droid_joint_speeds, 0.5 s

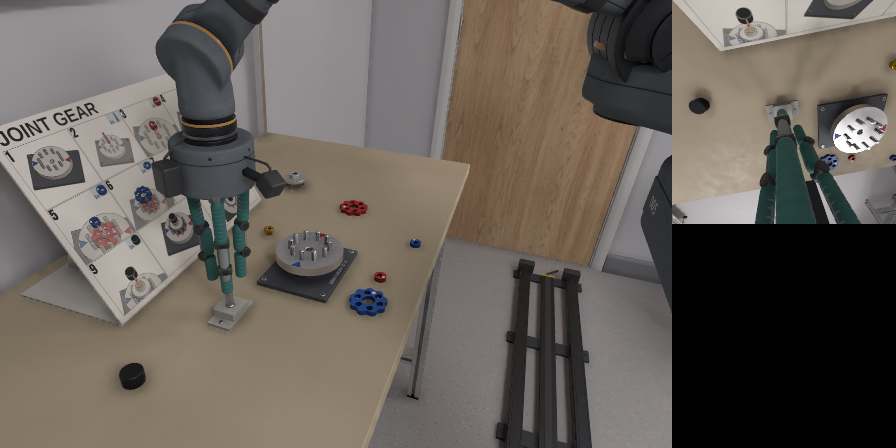R joints 36 -49 62 74 -13 51 -35, 630 11 73, -1 1 -100, 56 -83 -1, 30. Torso joints 881. Base. Camera 299 458 464, 31 -81 -50, -93 -37 2

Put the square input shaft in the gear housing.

[-0.02, 0.03, 0.07, -0.04, 0.01, -0.04, 0.01, 1.00, 0.000, 0.000, 0.000, 0.000]
